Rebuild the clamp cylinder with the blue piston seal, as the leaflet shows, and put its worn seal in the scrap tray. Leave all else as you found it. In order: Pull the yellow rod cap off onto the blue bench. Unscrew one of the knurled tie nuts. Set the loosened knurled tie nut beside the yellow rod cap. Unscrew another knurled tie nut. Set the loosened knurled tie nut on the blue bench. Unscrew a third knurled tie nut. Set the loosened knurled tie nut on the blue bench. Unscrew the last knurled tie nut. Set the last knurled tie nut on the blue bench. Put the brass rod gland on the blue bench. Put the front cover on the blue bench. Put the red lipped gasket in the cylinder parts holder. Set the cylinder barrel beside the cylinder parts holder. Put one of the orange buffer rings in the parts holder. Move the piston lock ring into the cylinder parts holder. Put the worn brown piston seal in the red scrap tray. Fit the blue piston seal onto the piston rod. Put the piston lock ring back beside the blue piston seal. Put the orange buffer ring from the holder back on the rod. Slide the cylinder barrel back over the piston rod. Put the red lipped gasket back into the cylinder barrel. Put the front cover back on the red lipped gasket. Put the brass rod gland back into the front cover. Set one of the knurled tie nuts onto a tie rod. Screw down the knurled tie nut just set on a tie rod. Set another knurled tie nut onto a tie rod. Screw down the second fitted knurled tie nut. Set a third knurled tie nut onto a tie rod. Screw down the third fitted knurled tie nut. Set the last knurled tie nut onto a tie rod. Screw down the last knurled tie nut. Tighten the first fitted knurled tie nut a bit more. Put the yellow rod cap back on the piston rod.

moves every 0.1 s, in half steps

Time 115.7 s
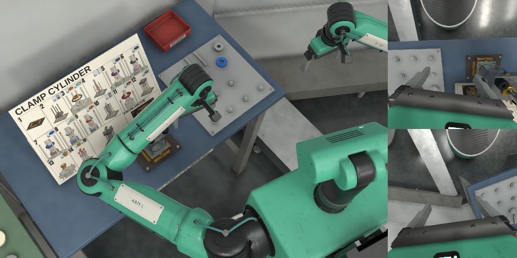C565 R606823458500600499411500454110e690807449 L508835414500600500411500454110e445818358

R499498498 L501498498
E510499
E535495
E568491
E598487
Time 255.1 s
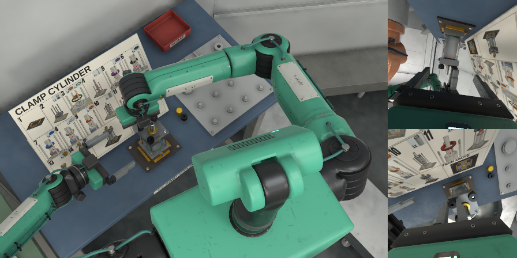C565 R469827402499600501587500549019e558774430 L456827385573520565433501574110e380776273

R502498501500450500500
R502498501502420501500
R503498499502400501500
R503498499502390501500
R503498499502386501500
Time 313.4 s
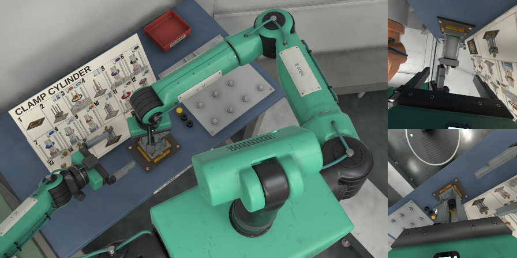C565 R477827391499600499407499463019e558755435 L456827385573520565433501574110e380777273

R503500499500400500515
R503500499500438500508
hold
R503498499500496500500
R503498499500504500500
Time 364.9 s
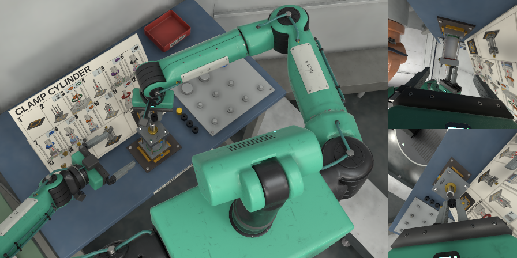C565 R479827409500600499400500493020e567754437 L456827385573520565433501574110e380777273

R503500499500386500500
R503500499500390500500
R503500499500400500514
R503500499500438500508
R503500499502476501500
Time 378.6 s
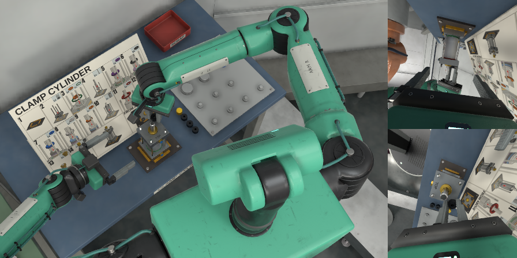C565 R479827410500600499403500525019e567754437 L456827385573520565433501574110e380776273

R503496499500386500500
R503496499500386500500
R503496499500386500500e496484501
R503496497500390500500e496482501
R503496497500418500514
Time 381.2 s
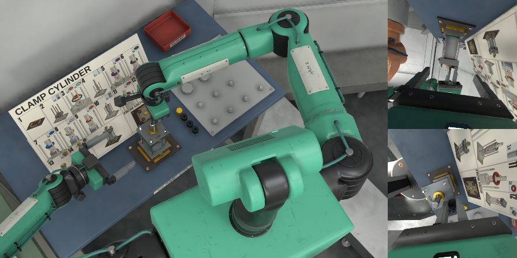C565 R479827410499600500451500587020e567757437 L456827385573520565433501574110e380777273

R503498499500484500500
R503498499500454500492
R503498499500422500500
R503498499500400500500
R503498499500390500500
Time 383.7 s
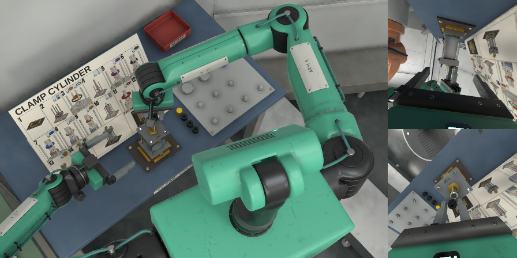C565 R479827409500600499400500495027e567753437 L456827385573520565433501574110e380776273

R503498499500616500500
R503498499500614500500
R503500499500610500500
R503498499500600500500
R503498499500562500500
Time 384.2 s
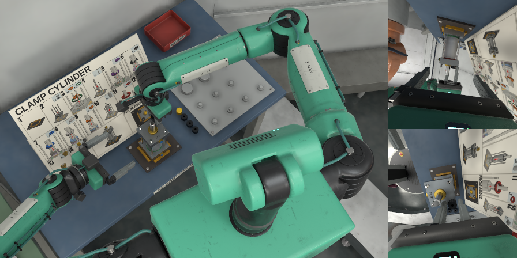C565 R479827410499600500442500582027e567756437 L456827385573520565433501574110e380776273

R503498499502524501500
hold
R503498499500500500486
hold
hold
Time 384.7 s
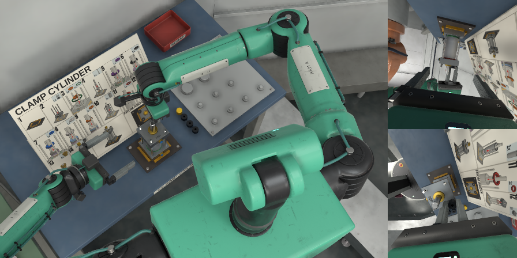C565 R479827410500600500452500587020e567757437 L456827385573520565433501574110e380776273

hold
R503498499500494500500
R503498499500468500492
R504498499500438500500
R504498499500410500500
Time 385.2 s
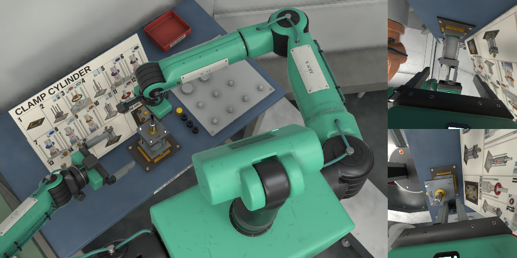C565 R479827410499600500427500568019e567756437 L456827385573520565433501574110e380776273

R504498499500394500500
R504498499500388500500
R504498499500386500500
R504500499500386500500
R504500499500386500500
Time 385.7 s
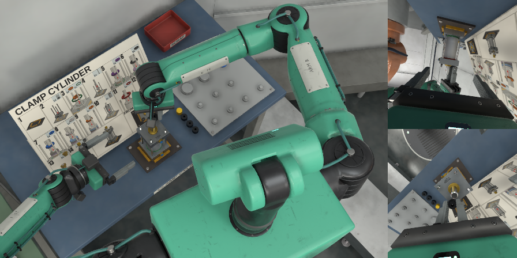C565 R479827409500600499404500473019e567753437 L456827385573520565433501574110e380776273

R503500499500390500500e493482502
R502500501500400500514
R502500501500436500508
R502498501500476500500
hold
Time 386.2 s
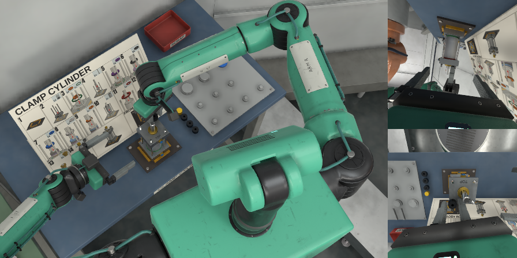C565 R479827410500600499435500424027e566750437 L456827385573520565433501574110e380777273

R503498499500506500500
R503498499500532500500
R503498499500562500500
R503498499500588500500
R503498499500606500500
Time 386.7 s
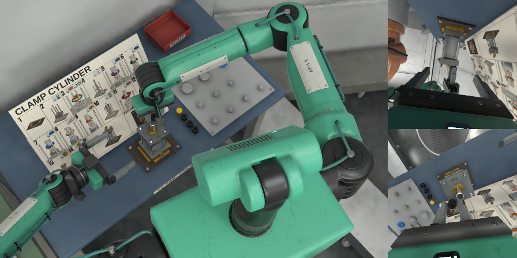C565 R479827409500600499406500465027e566751437 L456827385573520565433501574110e380777273

R503498499500614500500
R504500499502614501500
R504500499502614501500
R502498501499614502500
R503498499499610502500
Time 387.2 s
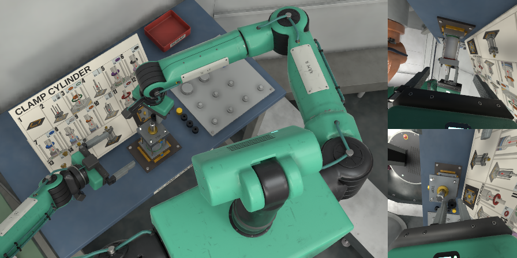C565 R479827410499600499422500563027e567755437 L456827385573520565433501574110e380777273

R503500499500600500500
R503498499500562500500
R503498499500524500500
hold
R503498499500500500486
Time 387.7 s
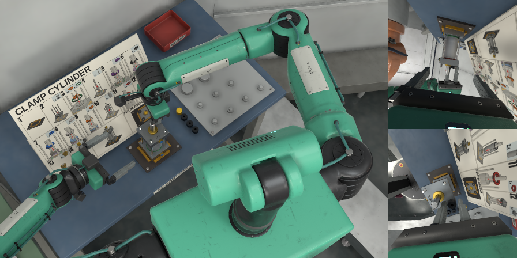C565 R479827410499600500452500587026e567757437 L456827385573520565433501574110e380777273

hold
hold
hold
R503498499500494500492
R503498499502468501500
R503498499500438500500e496486501
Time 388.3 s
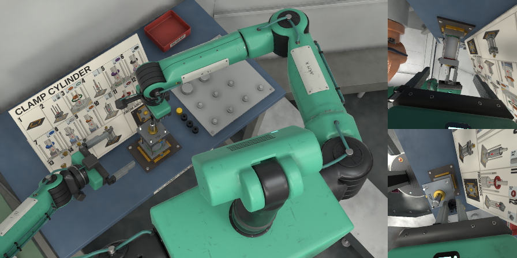C565 R479827410499600500438500579020e567757437 L456827385573520565433501574110e380777273

R503498499500412500500e496482501
R503496499500394500500
R503496497500386500500
R503496497500386500500
R503498497500386500500
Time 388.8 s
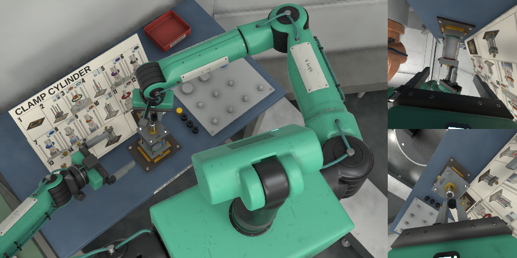C565 R479827410500600500400500493020e566753437 L456827385573520565433501574110e380776273

R503498497500386500500
R503500497500390500500
R503500497500400500500
R503500497500438500500
R503500497500476500500
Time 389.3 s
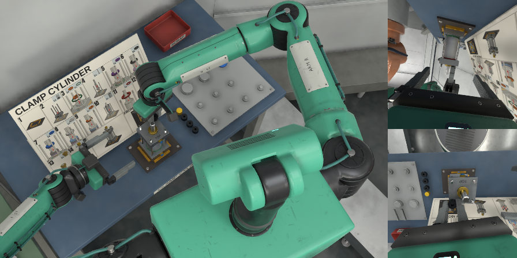C565 R479827409500600500434500425020e566750437 L456827385573520565433501574110e380776273

hold
hold
R503498499500500500500
hold
hold
hold
R503498499500500500500
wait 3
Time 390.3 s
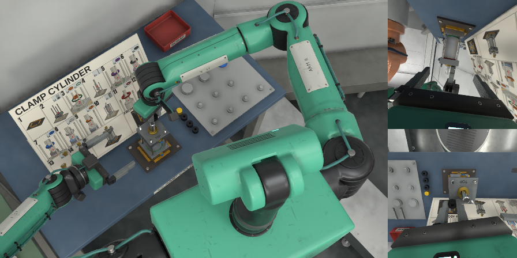C565 R479827409500600500435500424020e566750437 L456827385573520565433501574110e380776273

R503498499500500500514
R503498499500500500507
hold
R504498499500522500500
R504498499500552500500
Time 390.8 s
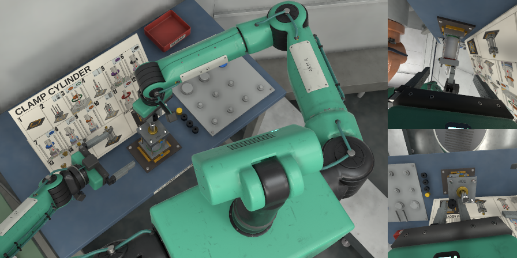C565 R479827409501600499427500431027e566750437 L456827385573520565433501574110e380776273

R504498499499580502500
R503498499499600502500
R503500499500610500500
R503500499500614500500
R503500499500616500500
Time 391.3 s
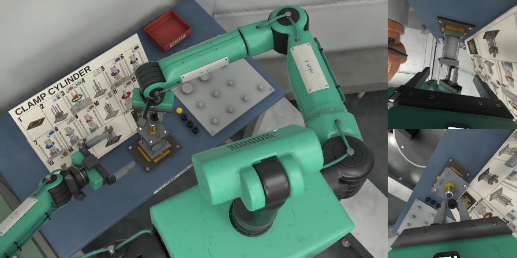C565 R479827410500600499402500518027e567754437 L456827385573520565433501574110e380776273

R504500499500614500500
R504498499500612500500
R503498497500608500500e503510499
R503498497500580500500
R503498499502536501500
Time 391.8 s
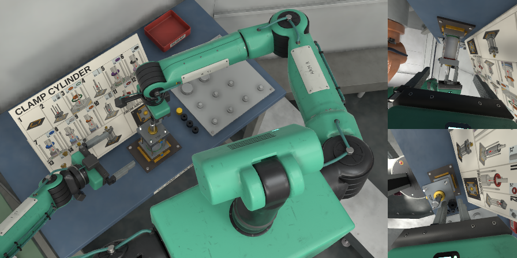C565 R479827410500600500450500587027e567757437 L456827385573520565433501574110e380776273

hold
R503498499500500500487
hold
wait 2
R503498497499500502492
R503498499499480502500
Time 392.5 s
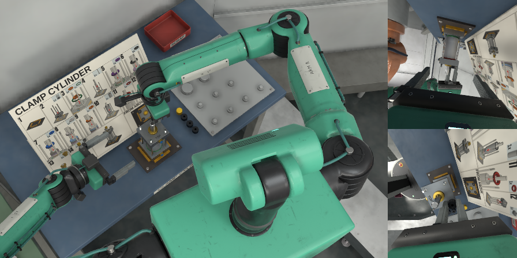C565 R479827410499600500451500587020e568757437 L456827385573520565433501574110e380776273

R503498499500450500500
R503498499500420500500
R503498499500400500500
R503498499500390500500
R503498497500386500500
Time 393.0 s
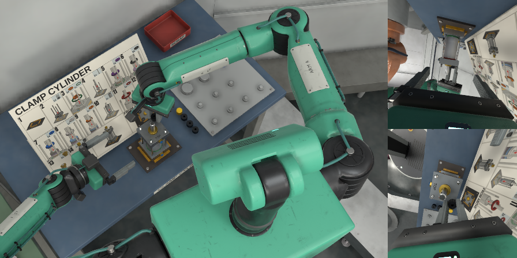C565 R479827410500600499405500532020e567755437 L456827385573520565433501574110e380776273

R503498497500386500500
R503498497500386500500
R503498497500388500500
R503498497500392500515
R503498497500420500507
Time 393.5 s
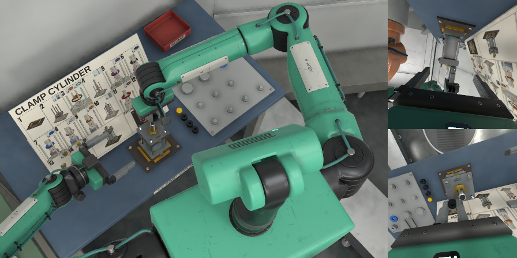C565 R479827409500600499423500436026e566751437 L456827385573520565433501574110e380776273

R503498499500462500500
R503498499500510500500
R504498499500550500500e500500500
R504500499500580500500
R504498501500600500500
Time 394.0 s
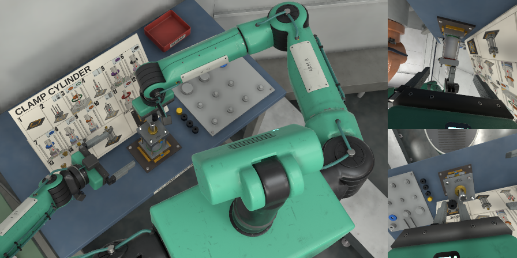C565 R479827409500600499414500449027e566751437 L456827385573520565433501574110e380776273

R504500499500612500500
R504498499500616500500
R503500499499614502500
R502500501501614503500
R502500501500612500500
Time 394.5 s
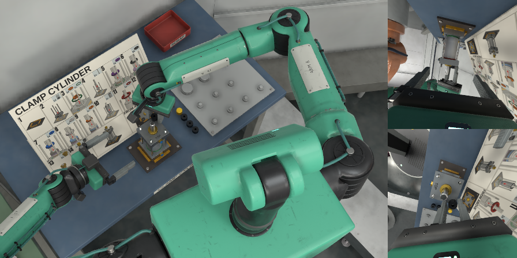C565 R479827410499600500412499548027e568756437 L456827385573520565433501574110e380776273

R501498498500608500500e498510499
R501498496500580500500
R503498499500538500500
R503498499
R503500499500500500487
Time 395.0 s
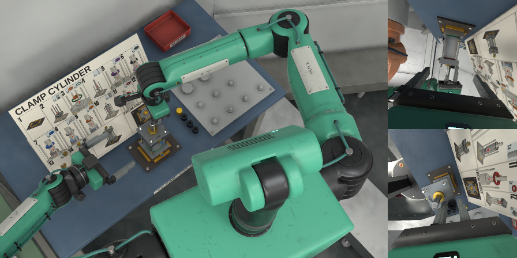C565 R479827410499600500452500587027e567757437 L456827385573520565433501574110e380776273

R503498499
hold
hold
hold
R503498499500480500492
R503498499500450500500
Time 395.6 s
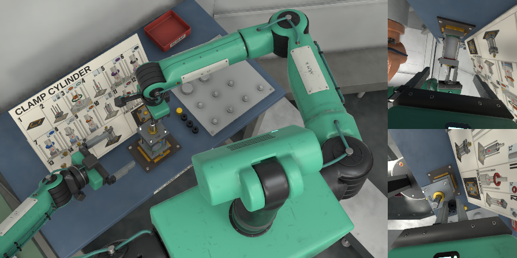C565 R479827410499600500447500585020e567757437 L456827385573520565433501574110e380776273

R503498499500420500500
R503498499500400500500
R503498499500390500500
R503498499500386500500
R503498499500386500500
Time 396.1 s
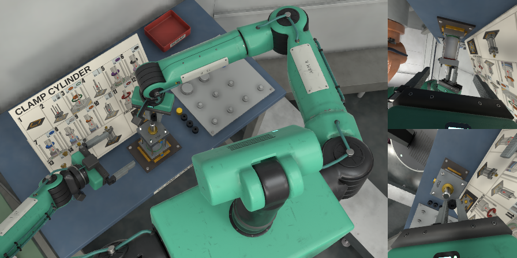C565 R479827409500600499401500512020e567754437 L456827385573520565433501574110e380776273

R503498499500386500500
R503498499500388500500e496482501
R503498499500392500500
R503498499500420500500
R503498499500462500500
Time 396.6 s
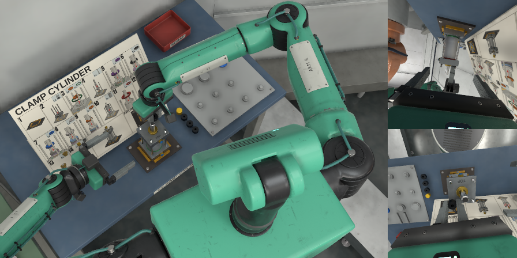C565 R479827409500600499432500427020e566750437 L456827385573520565433501574110e380776273

hold
hold
R503498499500500500514
R503498499500500500507
hold
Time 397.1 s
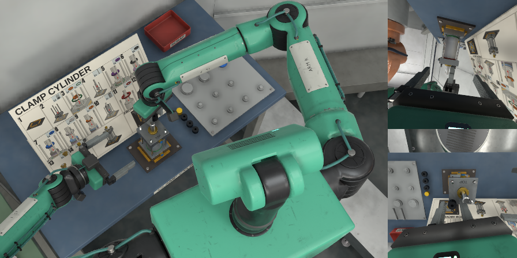C565 R479827409501600499435500424027e565750437 L456827385573520565433501574110e380776273

hold
R503498499499508502500
R503498499499534502500
R504498499500564500500
R504498499500592500500
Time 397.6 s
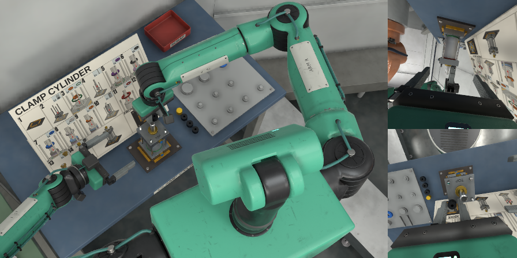C565 R479827409500600499419500442027e566751437 L456827385573520565433501574110e380776273

R502498501500606500500
R502498501500614500500
R503498499500614500500
R503500497500614500500e501512498
R503500497500614500500e501510498
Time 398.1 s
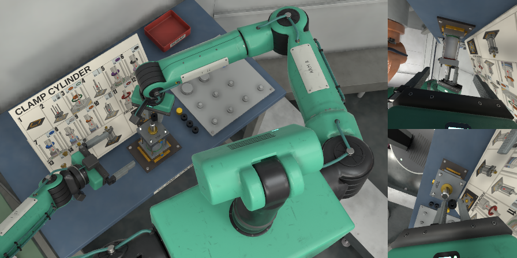C565 R479827409500600499408500538027e567755437 L456827385573520565433501574110e380776273

R501498498502610501500
R503498499502596501500
R503498499500558500500
hold
hold
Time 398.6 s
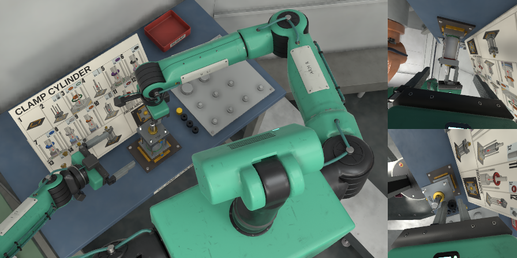C565 R479827410500600500451500587027e567757436 L456827385573520565433501574110e380776273

R503498499499500502487
hold
hold
hold
R503498499502492501492
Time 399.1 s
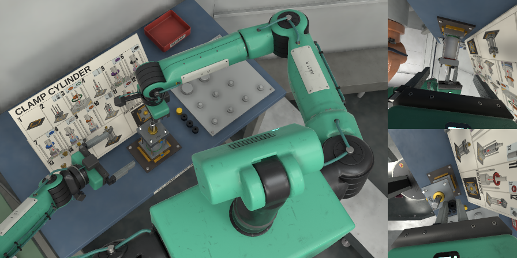C565 R479827410499600500451500587020e567757437 L456827385573520565433501574110e380776273

R503498499502466501500
R503498499500436500500
R504498499500408500500
R504498499500392500500
R504498499500388500500
